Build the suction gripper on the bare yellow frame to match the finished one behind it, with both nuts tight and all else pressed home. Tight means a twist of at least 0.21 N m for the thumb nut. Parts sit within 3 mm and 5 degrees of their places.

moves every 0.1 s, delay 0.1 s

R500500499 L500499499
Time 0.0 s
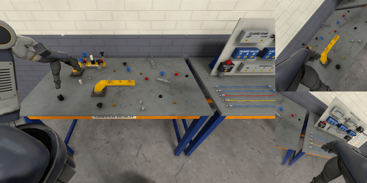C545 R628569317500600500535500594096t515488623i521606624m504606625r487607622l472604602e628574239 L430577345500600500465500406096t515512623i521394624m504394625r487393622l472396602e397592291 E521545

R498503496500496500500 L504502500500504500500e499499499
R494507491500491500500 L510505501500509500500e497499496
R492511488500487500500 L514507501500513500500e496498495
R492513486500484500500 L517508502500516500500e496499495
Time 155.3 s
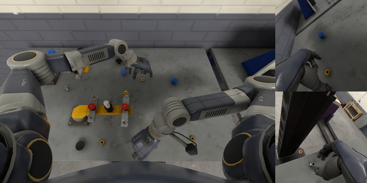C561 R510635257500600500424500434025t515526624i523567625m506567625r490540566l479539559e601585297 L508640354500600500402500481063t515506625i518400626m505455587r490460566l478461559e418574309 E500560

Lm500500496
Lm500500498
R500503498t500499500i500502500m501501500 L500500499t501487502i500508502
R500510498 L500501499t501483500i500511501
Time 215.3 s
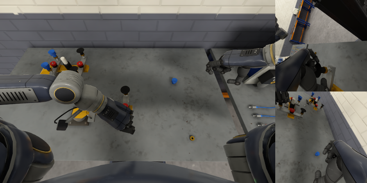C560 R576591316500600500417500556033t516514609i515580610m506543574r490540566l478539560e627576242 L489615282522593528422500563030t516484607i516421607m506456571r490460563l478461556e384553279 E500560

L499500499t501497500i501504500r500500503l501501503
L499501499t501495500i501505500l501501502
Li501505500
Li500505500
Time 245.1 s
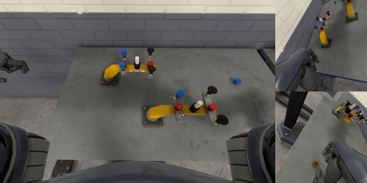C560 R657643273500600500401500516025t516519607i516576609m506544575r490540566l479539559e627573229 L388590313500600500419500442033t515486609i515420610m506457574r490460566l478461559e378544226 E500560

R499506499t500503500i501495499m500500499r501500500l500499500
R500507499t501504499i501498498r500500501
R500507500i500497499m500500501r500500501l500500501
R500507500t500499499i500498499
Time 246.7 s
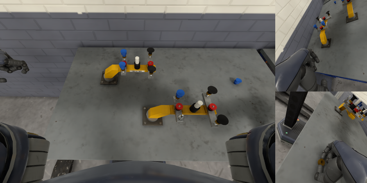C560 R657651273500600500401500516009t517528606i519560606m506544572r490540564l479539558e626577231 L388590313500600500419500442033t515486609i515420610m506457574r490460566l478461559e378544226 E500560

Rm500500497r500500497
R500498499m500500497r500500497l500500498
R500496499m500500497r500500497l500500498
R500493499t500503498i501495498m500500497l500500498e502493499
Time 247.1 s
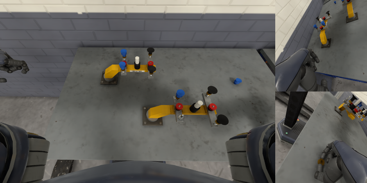C560 R657650273500600500401500516007t518530606i518560608m506544568r490540560l479539554e626577231 L388590313500600500419500442033t515486609i515420610m506457574r490460566l478461559e378544226 E500560

R500490499m500500497r500501497l500501498
R500486499
R499484500t499502498m500501497l500501499
R500483500
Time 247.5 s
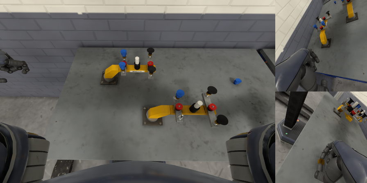C560 R657645273500600500401500516007t518530607i519560608m506544565r490541557l479540552e626574230 L388591313500600500419500442033t515486609i515420610m506457574r490460566l478461559e378544226 E500560

R500485499r499501499l500501499
R500489499
R500493499
Rr500502499l500501499
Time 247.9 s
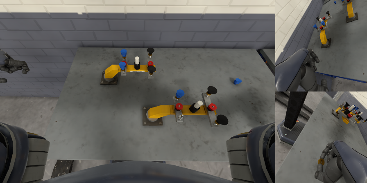C560 R657640273500600500401500516007t518530606i519560608m506545563r490541557l478541552e627572228 L388591313500600500419500442033t515486609i515420610m506457574r490460566l478461559e378544226 E500560

hold
Rt500501499
R499499499t500499499i500496498m500500501r500500501l501499501
Ri500497498m500500503r500499503l501499502
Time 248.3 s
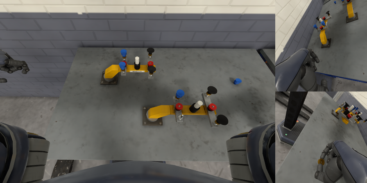C560 R657640273500600500401500516008t518530606i519560608m506545563r490543556l478542551e627571228 L388591313500600500419500442033t515486609i515420610m506457574r490460566l478461559e378544226 E500560

Rm500499504l501499503
Ri500498499r500499503
hold
hold
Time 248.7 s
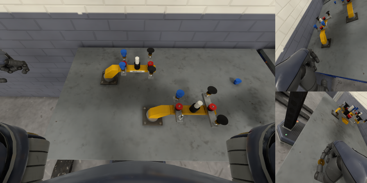C560 R657640273500600500401500516008t518528606i518559608m506544567r490542559l479541554e627571228 L388591313500600500419500442033t515486609i515420610m506457574r490460566l478461559e378544226 E500560

R499500500
hold
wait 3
Re499505500
Re498510500
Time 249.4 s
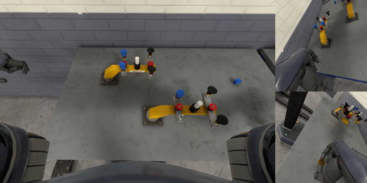C560 R657640273500600500401500516008t518528606i518559608m506544567r490542560l479541554e626572228 L388591313500600500419500442033t515486609i515420610m506457574r490460566l478461559e378544226 E500560

R499498501
R494493510
R489489523
R483489536
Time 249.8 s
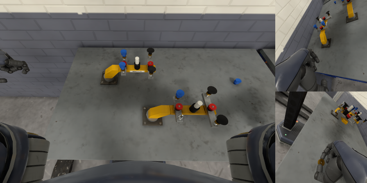C560 R655638276500600500401500516008t518528606i518559608m506544567r490542560l479541554e626574229 L388591313500600500419500442033t515486609i515420610m506457574r490460566l478461559e378544226 E500560

R477489543e504498514
R468487538500500501500e502497506
R461484528e500499497
R455481517e497500487
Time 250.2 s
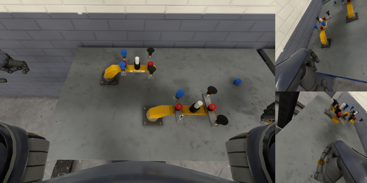C560 R643633292500600500401500516008t518528606i518559608m506544567r490542560l479541554e627573231 L388591313499600500419499442033t515486609i515420610m506457574r490460566l478461559e378544226 E500560

R452480509t500502500i500497499e496498482
R451480503t500503499m500501499r500500499e495499481
R451480500i501496498m500501498r500501498l500500499e495499483
R454481499i501495497l500501498e495500485
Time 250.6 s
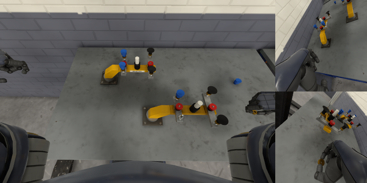C560 R625626296500600500401500516008t518529607i518560608m506544567r490542560l479541554e626572226 L388591313500600500419500442033t515486609i515420610m506457574r490460566l478461559e378544226 E500560

R456483498m500500498r500501498e492520490
R455482496m500500498r500501498l500501498e486544498
R454481494e485544502
R452480494e491525503
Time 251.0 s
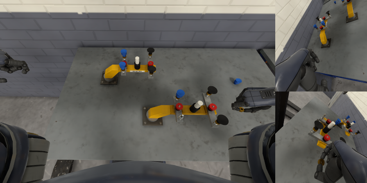C560 R605618296500600500401500516008t518530607i518560608m506544564r490543557l478542552e622581222 L388591313500600500419500442033t515486609i515420610m506457574r490460566l478461559e378544226 E500560

R450480494500500501500
R450480493
R450480492e503497505
R451480492e507492509
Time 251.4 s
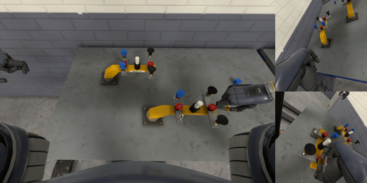C560 R584609293500600501401500516008t518530607i518560608m506545563r490543556l478542551e620588223 L388591313500600500419500442033t515486609i515420610m506457574r490460566l478461559e378544226 E500560

R451480492e509491515
R450484492e510491521
R449489493e511490526
R453501493e507496526
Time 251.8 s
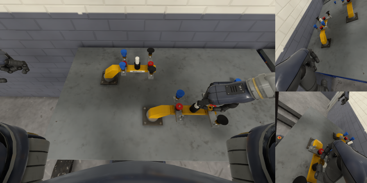C560 R562601289500600500401500516008t518530607i518560608m506545563r490543556l478542551e624584230 L388591313500600500419500442033t515486609i515420610m506457574r490460566l478461559e378544226 E500560

R462517494e501507517
R476525495e496515504
R489525498e494517494
R497517499
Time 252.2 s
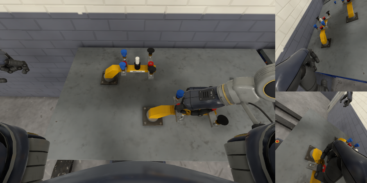C560 R545607286499600500401499516008t518530607i518560608m506545563r490543556l478542551e624586237 L388591313500600500419500442033t515486609i515420610m506457574r490460566l478461559e378544226 E500560

R500507499
hold
hold
hold
hold
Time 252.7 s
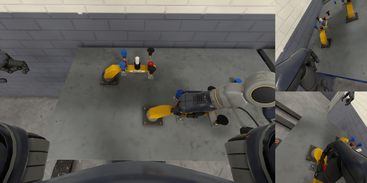C560 R545611287499600500401499516008t518530607i518560608m506545563r490543556l478542551e623588236 L388591313500600500419500442033t515486609i515420610m506457574r490460566l478461559e378544226 E500560

R501500499
R502500499
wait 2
R501500499
R501502499
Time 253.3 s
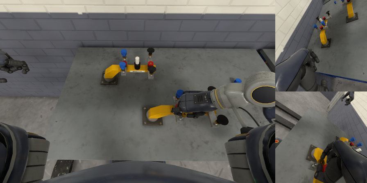C560 R545611287499600500401499516008t518530607i518560608m506545563r490543556l478542551e623588236 L388591313500600500419500442033t515486609i515420610m506457574r490460566l478461559e378544226 E500560

R501505499
R500504500
R500502499
R501502499
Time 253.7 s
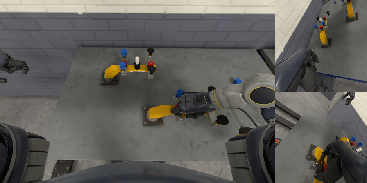C560 R545612287499600500401499516008t518530607i518560608m506545563r490543556l478542551e623589235 L388591313500600500419500442033t515486609i515420610m506457574r490460566l478461559e378544226 E500560

R501502499
hold
R500501499
R500502499
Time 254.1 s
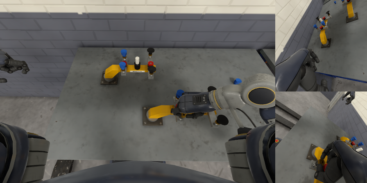C560 R545613287499600500401499516008t518530607i518560608m506545563r490543556l478542551e622589235 L388591313500600500419500442033t515486609i515420610m506457574r490460566l478461559e378544226 E500560

R500502498
R501502498
R501503498
hold
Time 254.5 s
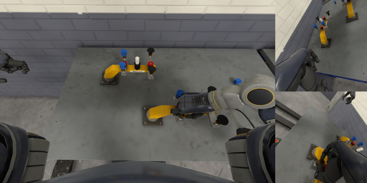C560 R545614287499600500401499516008t518530607i518560608m506545563r490543556l478542551e622590234 L388591313500600500419500442033t515486609i515420610m506457574r490460566l478461559e378544226 E500560

hold
hold
R500504499
R500508499t500501499i501496498
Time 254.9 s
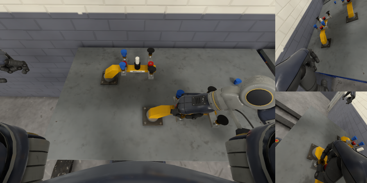C560 R545615287499600500401499516008t518530607i518560608m506545563r490543556l478542551e622590233 L388591313500600500419500442033t515486609i515420610m506457574r490460566l478461559e378544226 E500560

R500507499t500501500i500498500
Rt500499500i500501500
R501501499t500497500i500502500
R501498499t500496500i500504500
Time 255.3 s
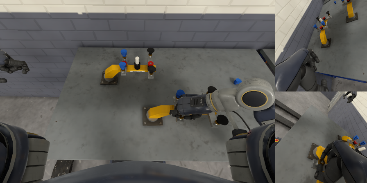C560 R545617287499600500401499516009t518529607i518561608m506545563r490543556l478542551e621591233 L388591313500600500419500442033t515486609i515420610m506457574r490460566l478461559e378544226 E500560

R501485499500501501500t499495500i499506499m500500501
R503471500500502500500t499497500i499507500m500499505r500499502l500500503
R513464507500505500500t499499500m500499507r500497504l501498505e512478511
R525463514500507500500m500499507r500499505l501497505
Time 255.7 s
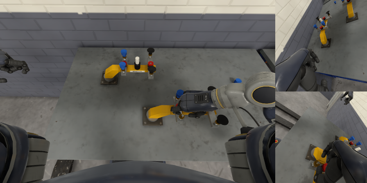C560 R546609287499600501402499518017t517524607i517568608m506544566r490542558l478542552e623589235 L388591313500600500419500442033t515486609i515420610m506457574r490460566l478461559e378544226 E500560

R536474521500508500500i500501500m500500506r500500504l501498504
R543488526500508500500r500500504l500500503
R548499528500508500500r500500502l500500502e499498494
R549505527500508500500m500500501r499500502l500500502e499497495
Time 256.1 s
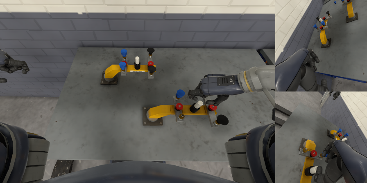C560 R562600298498600501405498530017t517524607i517569608m506543573r490541563l479540558e625583235 L388591313500600500419500442033t515486609i515420610m506457574r490460566l478461559e378544226 E500560

R548507527500508499500r500500502
R547506526500508499500
R547506526500508499500r500499501
R547506527500508499500r500499501e503496510
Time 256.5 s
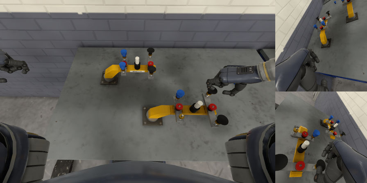C560 R585603312499600500410499543017t517524607i517569608m506543574r490541565l479539559e625583235 L388591313500600500419500442033t515486609i515420610m506457574r490460566l478461559e378544226 E500560

R547507527500508499500e504493511
R547507527501508499500e504492514
R547507528501508499500e504492518
R547507529500508499500e504492522
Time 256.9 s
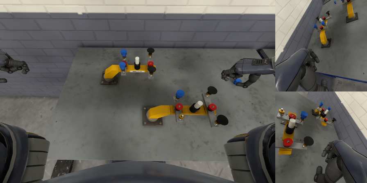C560 R605607325499600500415499553017t517524607i517569608m506543574r490540566l479539559e627580241 L388591313500600500419500442033t515486609i515420610m506457574r490460566l478461559e378544226 E500560

R547507528500508499500e503493524
R547507528501508499500e503490525
R546507528501508499500
R545508529500508499500
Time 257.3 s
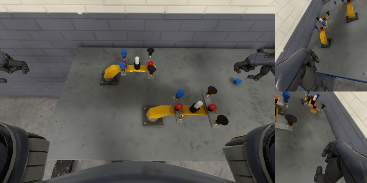C560 R623610336499600500421499562017t517524607i517569608m506543574r490540566l479539559e627577249 L388591313500600500419500442033t515486609i515420610m506457574r490460566l478461559e378544226 E500560

R544513528500508499500
R542520525501508499500
R535531520501508499500
R525538514501507499500e492503525
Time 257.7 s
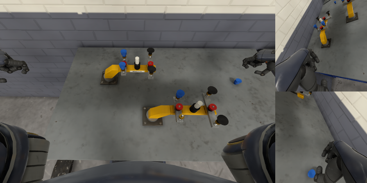C560 R641617348499600500429499571017t517524607i517569608m506543574r490540566l479539559e626573265 L388591313500600500419500442033t515486609i515420610m506457574r490460566l478461559e378544226 E500560

R513535508500505499500
R505525503500504499500
R501513501
hold
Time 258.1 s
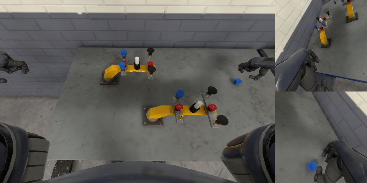C560 R646631351499600500435500576017t517524607i517569608m506543574r490540566l479539559e622576272 L388591313500600500419500442033t515486609i515420610m506457574r490460566l478461559e378544225 E500560

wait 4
R499499499
hold
R499499499
hold
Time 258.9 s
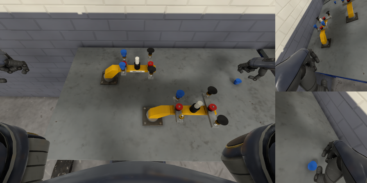C560 R646631351500600500435500576017t517524607i517569608m506543574r490540566l479539559e622576272 L388591313500600500419500442033t515486609i515420610m506457574r490460566l478461559e378544226 E500560

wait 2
Rt501498504i500504506m500500505
Rt501489513i500515515m499502521
Rt501476517i502527516m498522542
Rt498470512i506529509m500555544
Rt500475503i505517502m501554528
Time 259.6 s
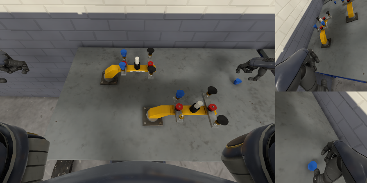C560 R646631351500600500435500576050t518508623i518592625m505553608r490540566l479539559e622576272 L388591313500600500419500442033t515486609i515420610m506457574r490460566l478461559e378544226 E500560

Rt498486499i505506500m502541509
Ri502503499m501518500
hold
hold
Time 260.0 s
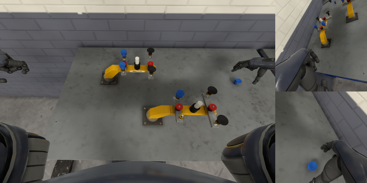C560 R646631351500600500435500576096t516488623i523604625m506605626r490540566l479539559e622576272 L388591313500600500419500442033t515486609i515420610m506457574r490460566l478461559e378544226 E500560

Ri500500501m500499500
R500501499t500508501i500487501m500491500
R500502499t500511501i500484501m500488500
R500504499t500513501m500488500
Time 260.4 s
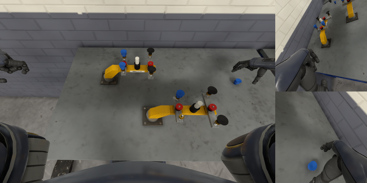C560 R646631351500600500435500576092t515492624i523597626m506601625r490540566l479539559e622576272 L388591313500600500419500442033t515486609i515420610m506457574r490460566l478461559e378544226 E500560

R500505499t500512500i500490500m500488500
R499507499t500512500i500488500m500488500
R499507499t500513500i500489500m500488500
R500508499t500505500i500496500m500495500
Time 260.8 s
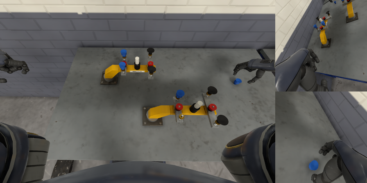C560 R646634351500600500435500576057t515510624i523580625m506583625r490540566l479539559e622578273 L388591313500600500419500442033t515486609i515420610m506457574r490460566l478461559e378544225 E500560

R500509499t500504500i500498500m500495500
R500510498t500503500m500496500
R500510498
R500510499t500503500i500498500
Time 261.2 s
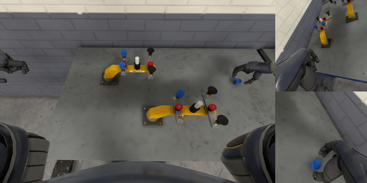C560 R646639351500600500435500576048t515514624i523578625m506578625r490540566l479539559e621580274 L388591313500600500419500442033t515486609i515420610m506457574r490460566l478461559e378544225 E500560

R500510499t500508499i500494499m500496499r500500498l500500498
R500507499t500506500i500493500m500493500r499500500l500499500
R500503499t500511500i500488500m500488500l500500501
Rt500510500i500489500m500489500r500500501
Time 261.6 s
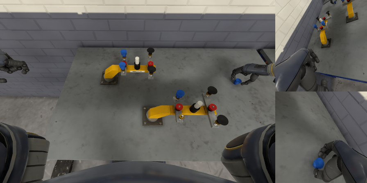C560 R647642351500600500435500576034t515522624i523570625m506571625r490540566l478539559e620581275 L388591313500600500419500442033t515486609i515420610m506457574r490460566l478461559e378544225 E500560

Rt500510500i500490500m500489500
Rt500498500i501500500m500498500
R500500499t500506498i500498499m500498499r500500499l501500499
Rt501514496i499495498m500496497r500500497l501500497
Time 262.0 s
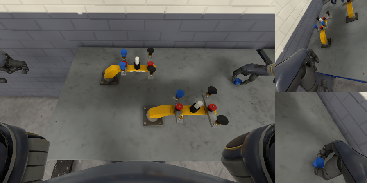C560 R647642351500600500435500576026t515524625i524565625m506565626r490540566l479539560e620581275 L388591313500600500419500442033t515486609i515420610m506457574r490460566l478461559e378544226 E500560

R499499499t501519495i498492498m500494497
R499496499t501517496m500493497r500500497l501500497
R500492499i499491497m500492497r500500497l501500498
R500487499l500500498
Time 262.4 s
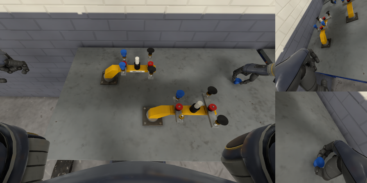C560 R647641351500600500435500576023t515527624i524565625m506565625r490540562l479539556e620580275 L388591313500600500419500442033t515486609i515420610m506457574r490460566l478461559e378544225 E500560

R499483499r500500497l500500498
R499481499
R500481499t502517495i498492498r500501497l500501498
R500486499
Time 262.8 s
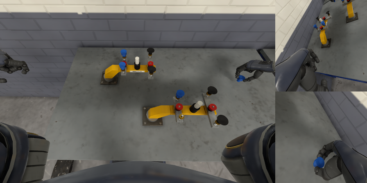C560 R647633351500600500435500576023t515527624i524564625m507565625r490540559l479540554e622578273 L388591313500600500419500442033t515486609i515420610m506457574r490460566l478461559e378544226 E500560

R499491499r500501498l500501498
R500495498
hold
Rm499492497r499501499l500501499
